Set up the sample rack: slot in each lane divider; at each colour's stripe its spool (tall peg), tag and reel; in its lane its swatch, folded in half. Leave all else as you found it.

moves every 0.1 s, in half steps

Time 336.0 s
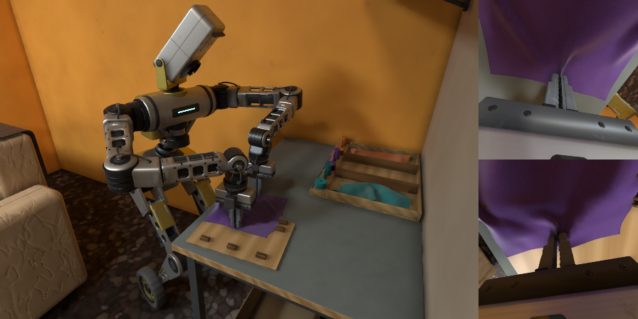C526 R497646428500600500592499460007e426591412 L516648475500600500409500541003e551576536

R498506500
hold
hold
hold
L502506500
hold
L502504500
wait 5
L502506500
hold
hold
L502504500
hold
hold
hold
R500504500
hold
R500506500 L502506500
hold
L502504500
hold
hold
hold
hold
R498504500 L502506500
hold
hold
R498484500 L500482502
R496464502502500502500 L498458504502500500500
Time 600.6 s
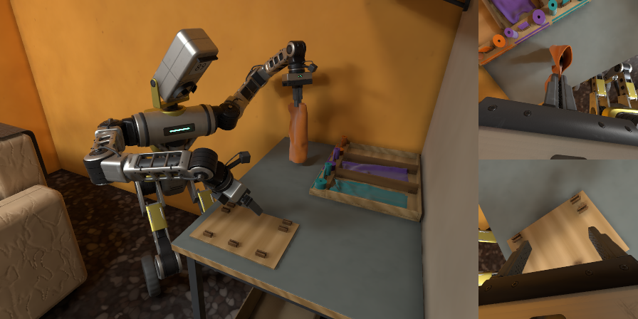C526 R505623424548579539563500423099e410591422 L559585539507598481406500466003e523568602

hold
hold
hold
hold
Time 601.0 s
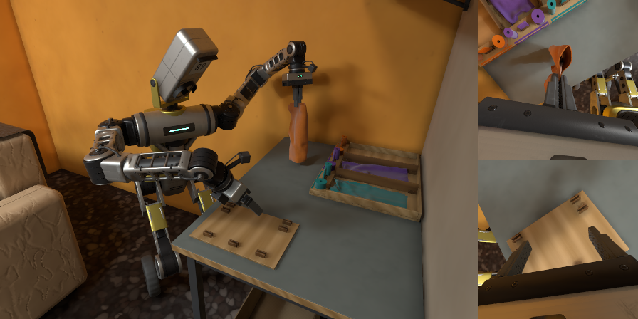C526 R505623424548579539563500423099e410591422 L559585539507598481406500467003e522568603

hold
hold
hold
hold
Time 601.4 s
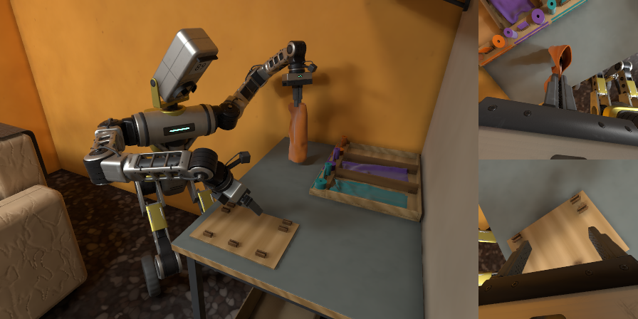C526 R505623424548579539563500423099e410591422 L559585539507598481406500466003e522567603

hold
hold
hold
hold
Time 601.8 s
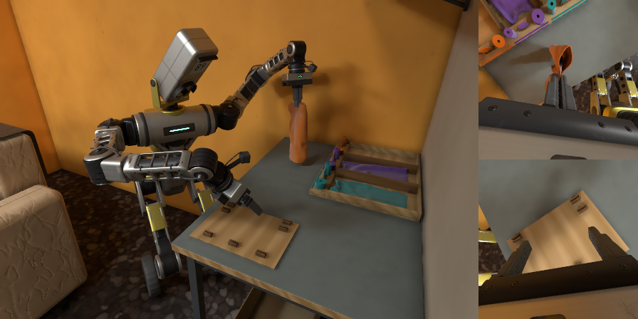C526 R505623424548579539563500423099e410591422 L559585539507598481406500466003e522567603

hold
hold
hold
hold
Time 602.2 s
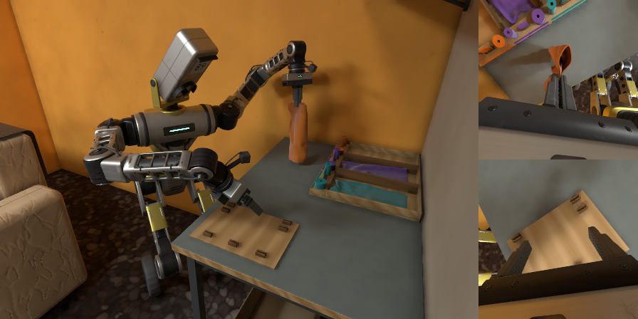C526 R505623424548579539563500423099e410591422 L559585539507598481406500466003e522567603

hold
hold
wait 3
L496510498
L494522494
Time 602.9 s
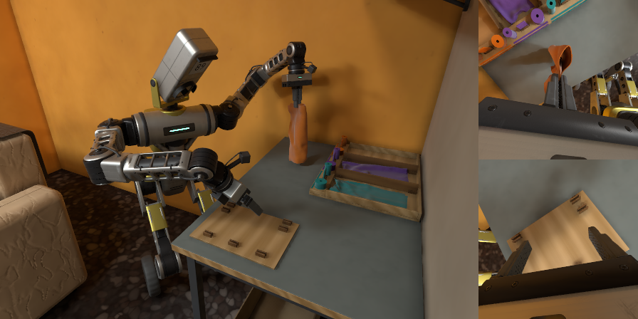C526 R505623424548579539563500423099e410591422 L559587539507598481406500466003e522568603

L494526492
L494526490
L491522482502498498500
L487518471504496496500
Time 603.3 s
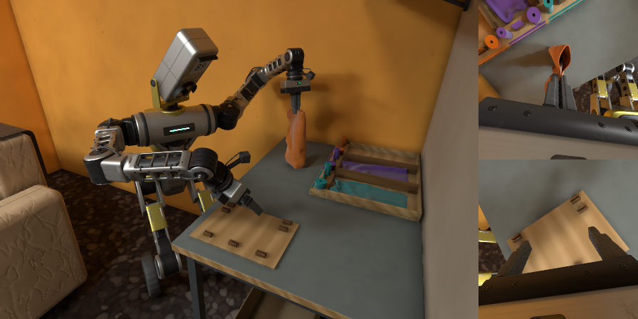C526 R505623424548579539563500423099e410591422 L557592535508598482406501465003e522569603

L485514465504496496500
L483514465502494496500
L483514467502492498500
L483516467504490498500
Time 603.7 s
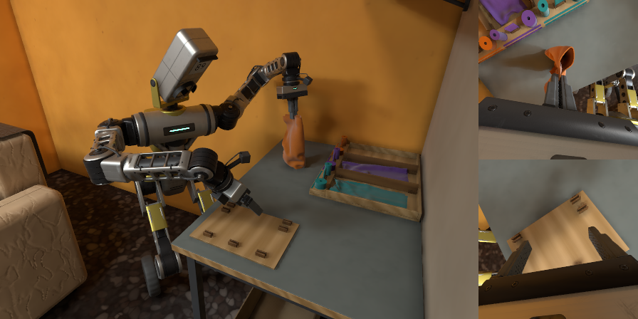C526 R505623424548579539563500423099e410591422 L554595528511598485408504461003e524566601

L483518465504488498500
L483518463504486498500
L483516463504486500500
L483516463502488500500
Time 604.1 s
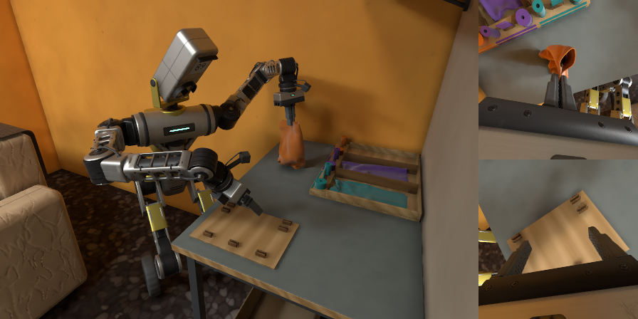C526 R505623424548579539563500423099e410591422 L550599520513599490413507452003e528561595

L485518463502488500500
L485522465504488500500
L485526467502486500500
L485526469502486500500
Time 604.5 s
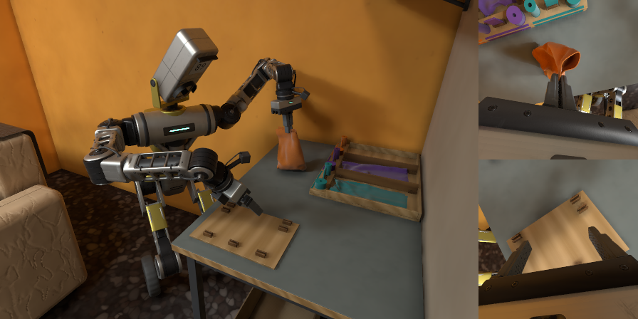C526 R505623424547579539563500423099e410591422 L547604513514599493418508443003e531556589

L485526469502488500500e505470464
L485526467502488500500e506470460
L485524467502486500500
L487524469504486500500
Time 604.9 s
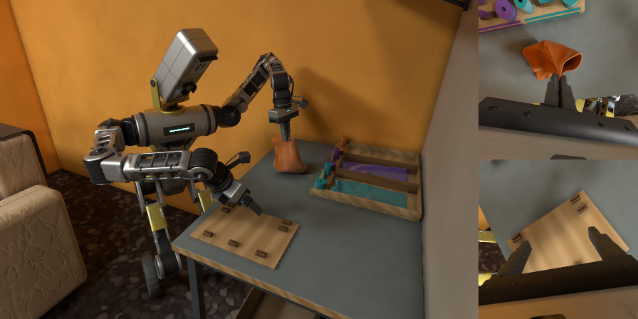C526 R505623424547579539563500423099e410591422 L544609506515599497424510436003e533550581

L487524469504488500500
L487522471502488500500
L491514482
hold
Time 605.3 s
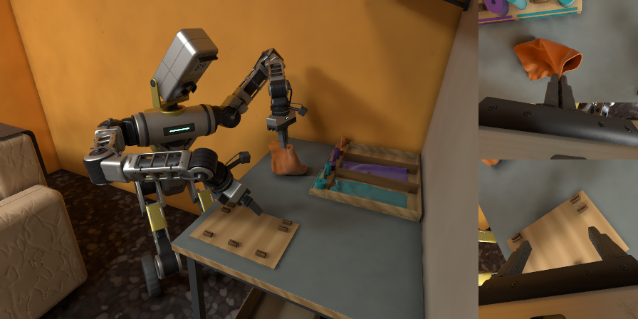C526 R505623424548579539563500423099e410591422 L542613501515599500428511431003e534545572

hold
hold
hold
hold
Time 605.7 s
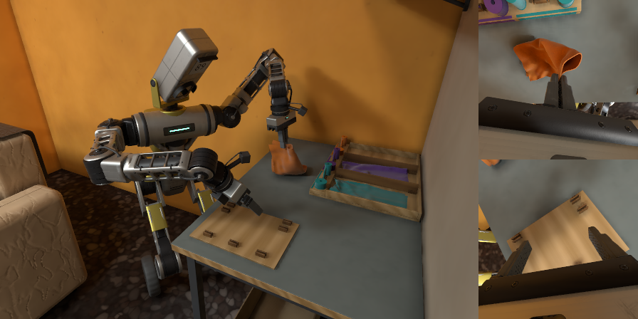C526 R505623424548579539563500423099e410591422 L542613501515599500428511431003e534545572

hold
hold
hold
hold
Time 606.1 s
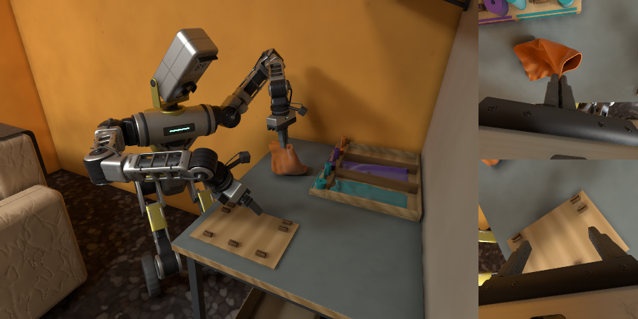C526 R505623424548579539563500423099e410591422 L542613501515599500428511431003e534545572

hold
hold
hold
hold
hold
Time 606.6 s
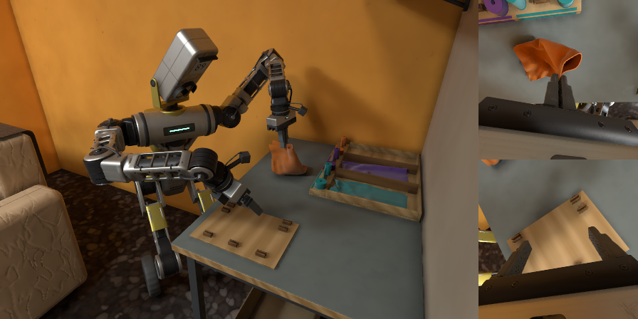C526 R505623424548579539563500423099e410591422 L542613501515599500428511431003e534545572

L494512490502494502500e513502482
L489524480504488502500e524504463
L489528472506488502500e522498453
L489528472504488502500e520498451
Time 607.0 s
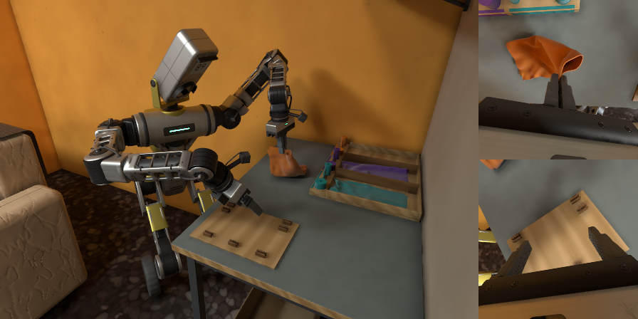C526 R505623424548579539563500423099e410591422 L540617497513599504433512426003e537545566

L489528472504488502500e522504453
L491530474504488502500e518502453
L489530472504488502500e516504453
L487530471504488502500e518510451
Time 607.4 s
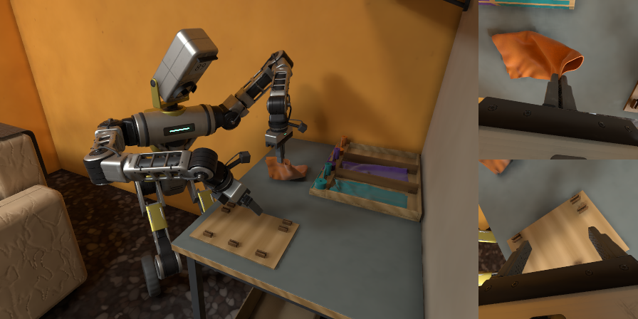C526 R505623424548579539563500423099e410591422 L537624491511599508440514421003e541545555

L487530471504488502500e520516453
L487530471502488502500e520514455
L487532471502488502500e512510452
L489534470500488502500e512512452
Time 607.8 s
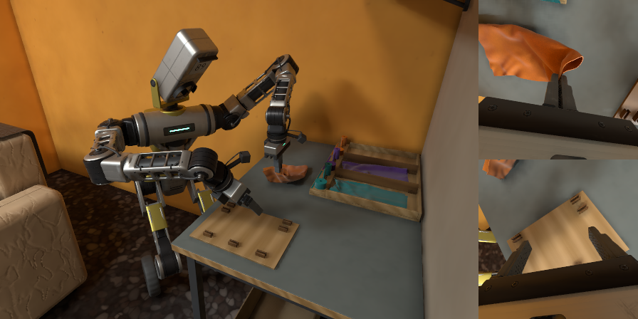C526 R505623424548579539563500423099e410591422 L535631484509599512447515416003e545548544

L491534470500488502500e516522457
L491532470500488502500e518526461
L489536470500488502500e514528459
L489536468500488502500e512528458
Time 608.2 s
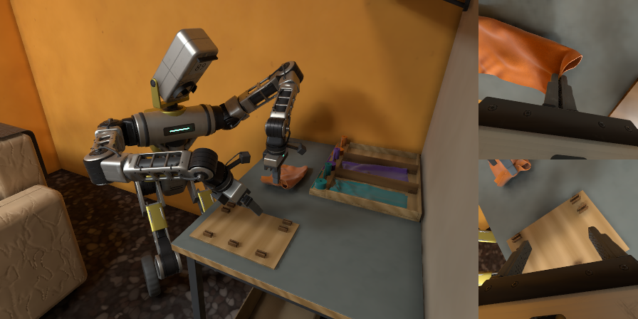C526 R505623424547579539563500423099e410591422 L533638478507599513455515412003e548553534

L489530472498490502500e511526466
L491522478498494502500e509520476
L495518480498496502500
L495516482498496500500
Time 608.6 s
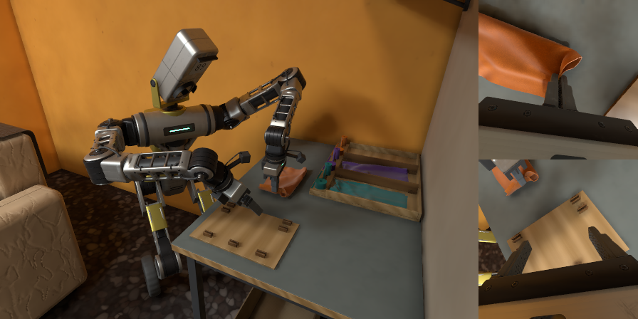C526 R505623424548579539563500423099e410591422 L531643473505599512459513410003e550557528

L496510490498496500500
hold
hold
L500500500
hold
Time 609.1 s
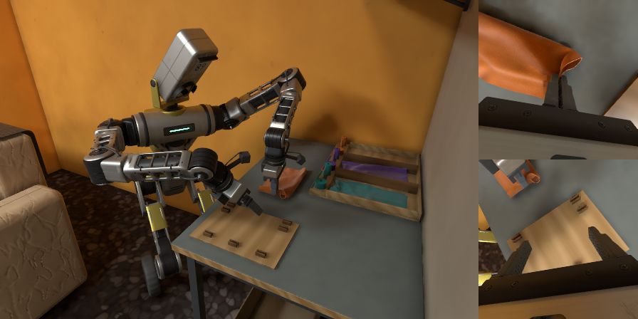C526 R505623424548579539563500423099e410591422 L531644472505599512461513409003e549558527

L500500500500500500515
L500500498498500500500
L500500496496500502500
L496498490
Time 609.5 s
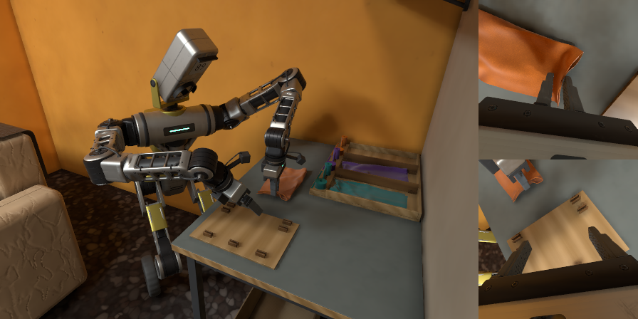C526 R505623424548579539563500423099e410591422 L531644471504599510460511409018e550558527

L491498482
L489498478e495504478
L491496480e499508482
L493494480e501510484
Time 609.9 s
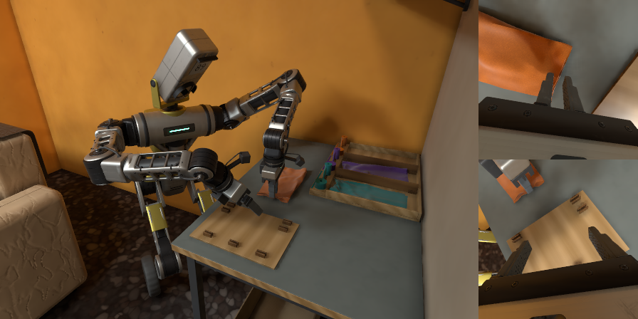C526 R505623424547579539563500423099e410591422 L529643467504599510460511409018e549558523

L491490482e501506486
L492472490e498496500
L498452502e497486518
L513450527496504502500
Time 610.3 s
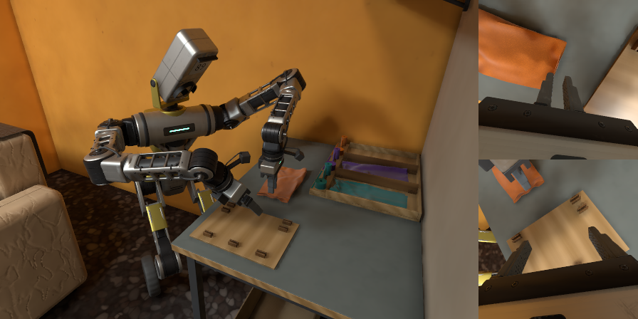C526 R505623424548579539563500423099e410591422 L528636466504599509460510409018e549558523

L528462549494506504500
L533470563492508504500
L533470567492508504500
L533472567492508504500
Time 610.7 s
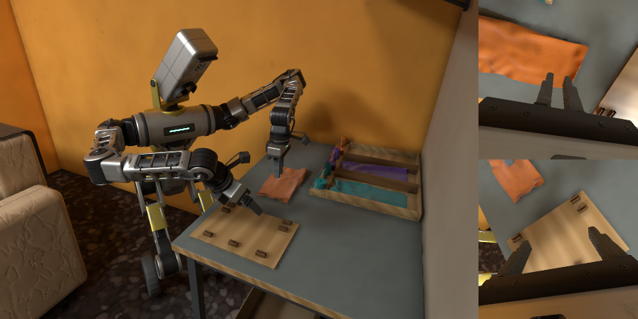C526 R505623424548579539563500423099e410591422 L535629479501600503455503411018e553561543

L534476561494508504500
L520486539
L507496514
hold
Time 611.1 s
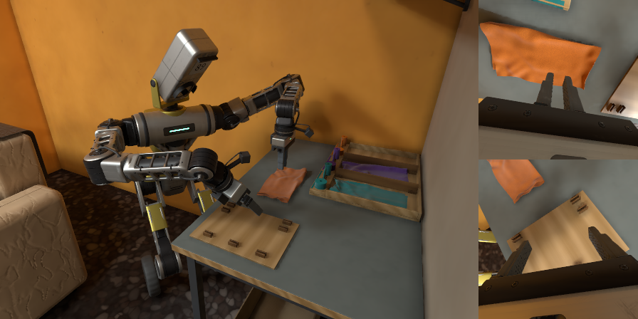C526 R505623424548579539563500423099e410591422 L538627486500600500452500412018e555568556

hold
L513502527500502500524
L526504553498506500500
L533506563498508502500
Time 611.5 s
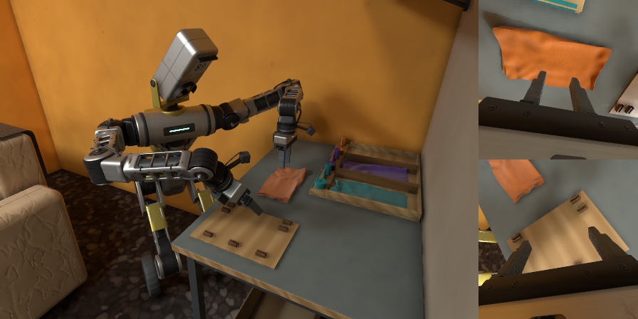C526 R505623424548579539563500423099e410591422 L542627493500600499450499414042e556574562

L534504561500508502500
L533506563500506500500
L531506563500506500500
L526506551500506500500
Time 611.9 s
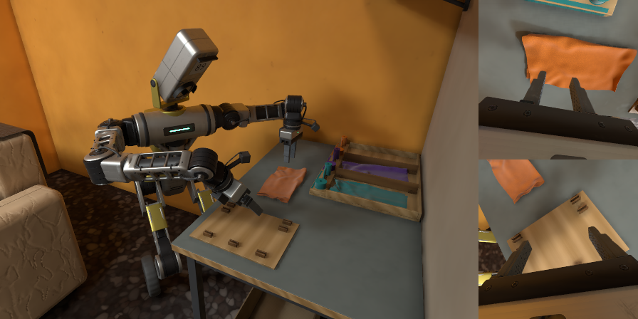C526 R505623424548579539563500423099e410591422 L549628506498600498446498416042e556599573

L518506539e485552519
L517504535502504498500e485516529
L517506535502504500500e483504533
L515514531500506502500e481516531
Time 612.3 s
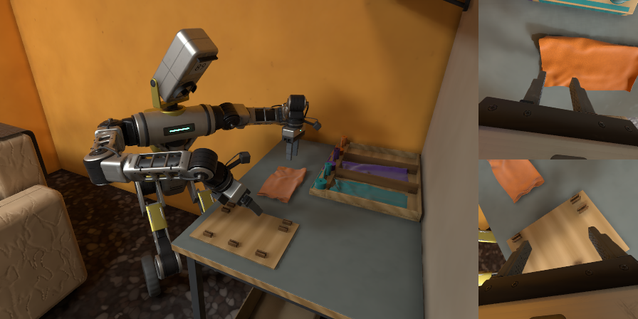C526 R505623424548579539563500423099e410591422 L552630514498600499443498418042e552607578

L513520529498508502500e479522531
L511522528496510502500e477526531
L511518526498508502500e479522525
L505510516e487512514
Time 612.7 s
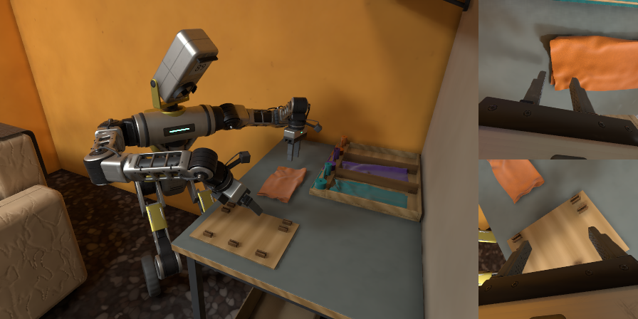C526 R505623424548579539563500423099e410591422 L555634520496600497438495422042e547612584

L502504504500502500500
hold
hold
L500516500500496500503
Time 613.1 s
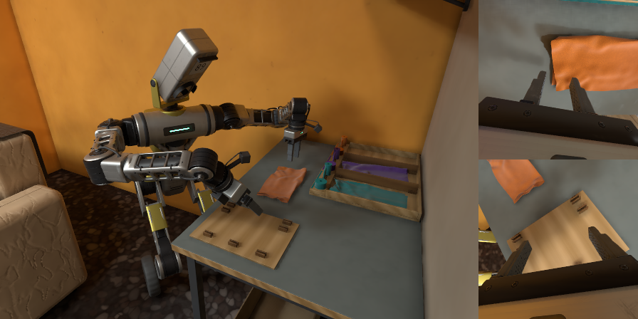C526 R505623424548579539563500423099e410591422 L555634520497600497438495422042e547612585

L502532500500492500500
L502542500500490500495
L502542498500490500500
L500540500500490500500
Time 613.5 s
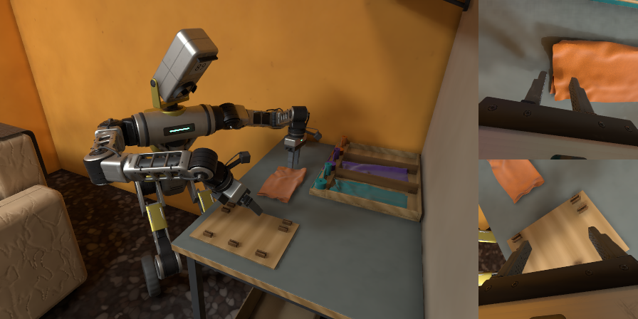C526 R505623424548579539563500423099e410591422 L555643519497600497444495418040e544615587

L498538500500492500500
L498524500
L500508500500498500500
hold
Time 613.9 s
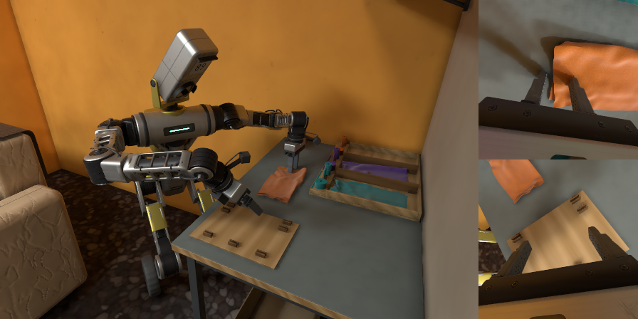C526 R505623424548579539563500423099e410591422 L555647520497600497446495416040e543616588

hold
L500500500
L500504500
L500506500
L500506500
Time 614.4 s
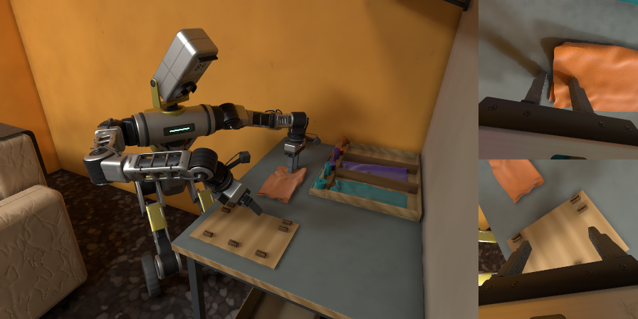C526 R505623424548579539563500423099e410591422 L555648519497600496446495416040e543616588

L500506500
L500508500
L500508500500500500500
hold
L500506500
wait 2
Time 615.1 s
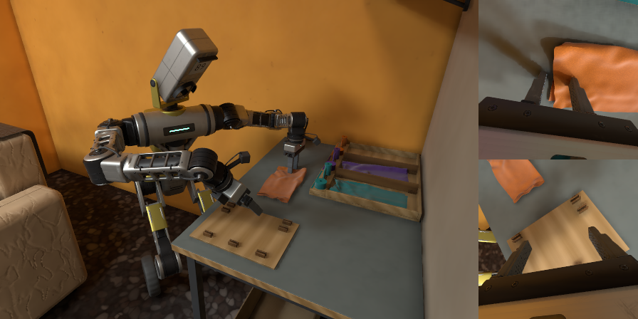C526 R505623424548579539563500423099e410591422 L555648519498600497446496416040e543616588

L498506498500500502490
L496506494
L496506494500500500500
L496506496
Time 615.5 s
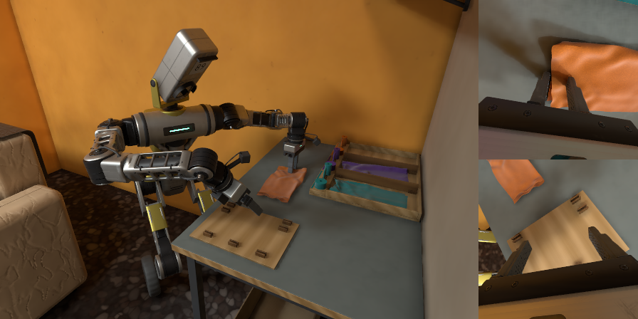C526 R505623424548579539563500423099e410591422 L554648519498600496446496416029e543616588

hold
hold
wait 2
L496506498500500502490
L494506494
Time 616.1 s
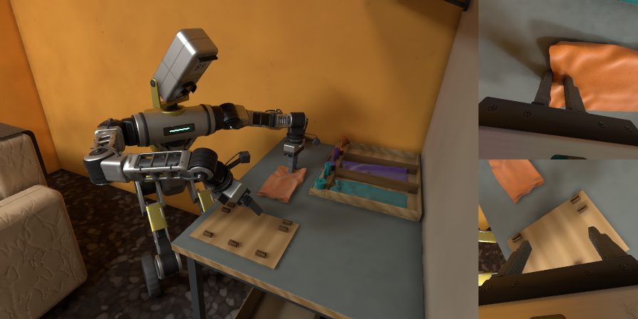C526 R505623424548579539563500423099e410591422 L554648518497600496446495416020e543616588

L494506494
hold
hold
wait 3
L498506496500500500491
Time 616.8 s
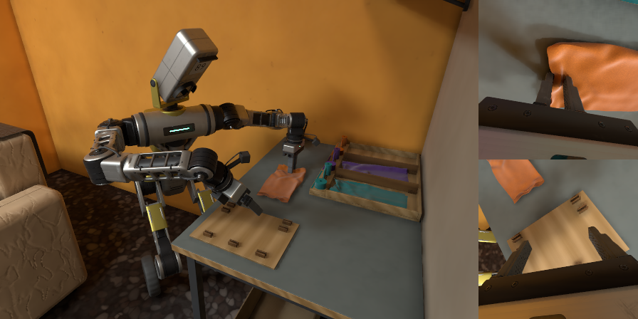C526 R505623424548579539563500423099e410591422 L554648518497600496446495416019e544615587

L494506492
hold
L496506496
hold
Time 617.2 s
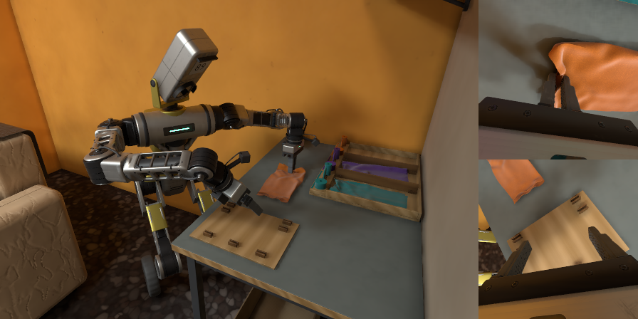C526 R505623424548579539563500423099e410591422 L553648517498600496446496416011e545615587

hold
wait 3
L496506496500500502495
L494504494500500502495
L494504494
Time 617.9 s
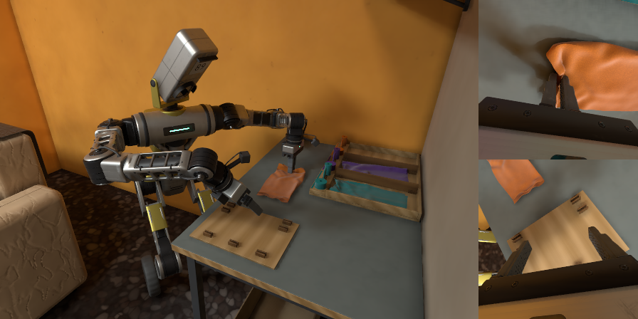C526 R505623424548579539563500423099e410591422 L553648516497600497447496416008e545614586

hold
hold
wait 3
L498496496
L498486494500500500500
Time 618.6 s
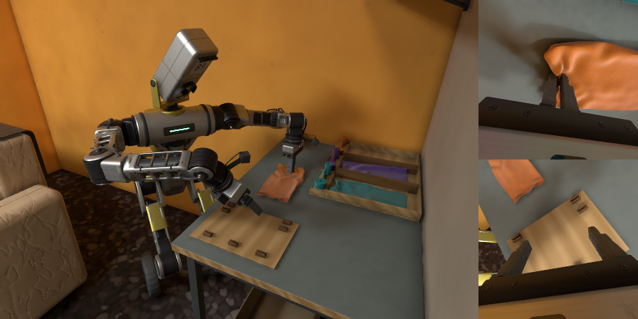C526 R505623424548579539563500423099e410591422 L552647515497600496447495416008e545614586

L498480494
L496476494500498498500
L494472490500498496500
L492466488502496496500
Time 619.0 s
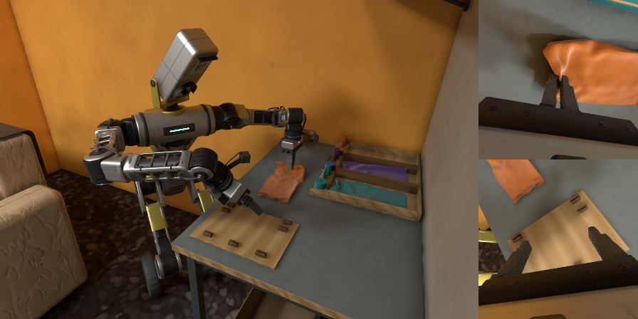C526 R505623424548579539563500423099e410591422 L551641514499600497448497415008e548611584

L492462488500496496500
L492462488500496494500
L492464488500494494500
L495464486500494496500
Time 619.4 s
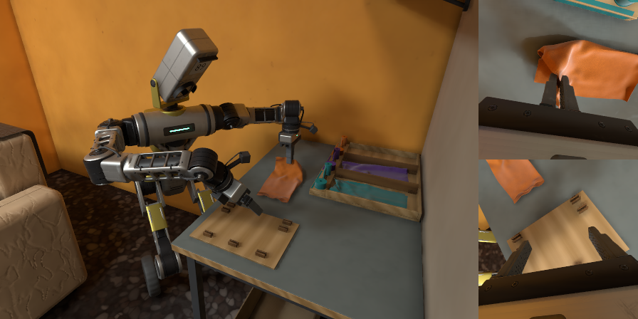C526 R505623424548579539563500423099e410591422 L550633511503600497451499413008e551606580

L498478492500498498500
L500492496
hold
hold
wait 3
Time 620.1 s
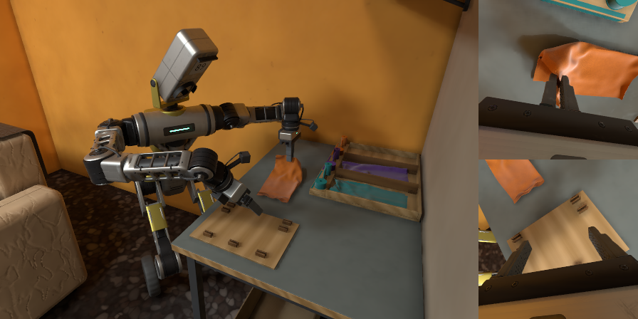C526 R505623424548579539563500423099e410591422 L550631510504600497451500413008e553603578

L502514508500502502500
L505528514500504504500
L507534516500504506500
L509532514500504506500
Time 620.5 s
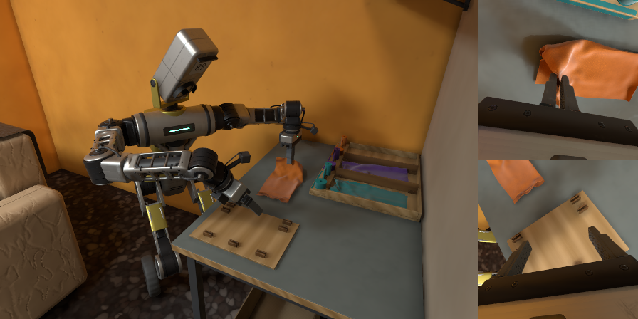C526 R505623424548579539563500423099e410591422 L551636512501600497449498414008e550608581

L509532516500504506500
L509532518500504504500
L507526514
L506520510498502502500e487510514
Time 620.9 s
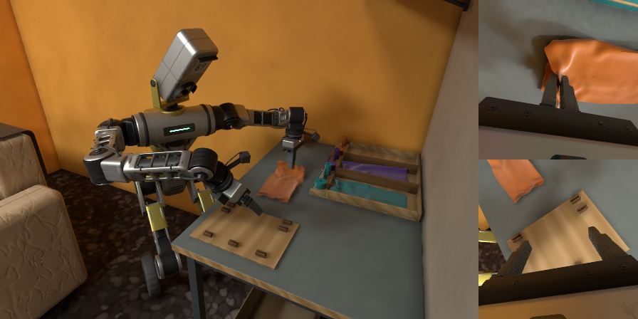C526 R505623424548579539563500423099e410591422 L553642516498600497447496415008e547614584

L504518508
L504518506
L504510502
hold
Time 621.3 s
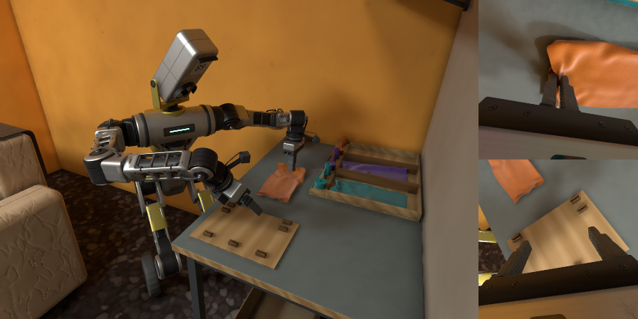C526 R505623424548579539563500423099e410591422 L553646517497600496447495415008e545615587

hold
L500500500500500500528
hold
hold
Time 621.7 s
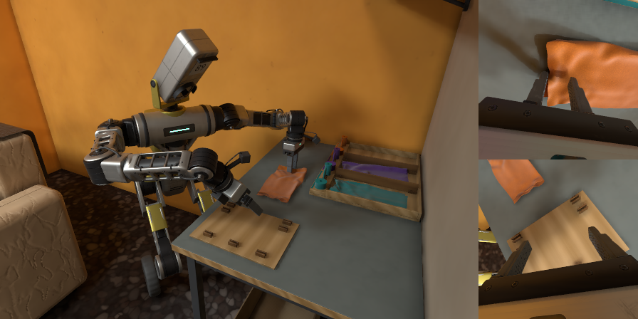C526 R505623424548579539563500423099e410591422 L553646517497600496447495415036e545615587

hold
L500500502
L502500504
L502500506
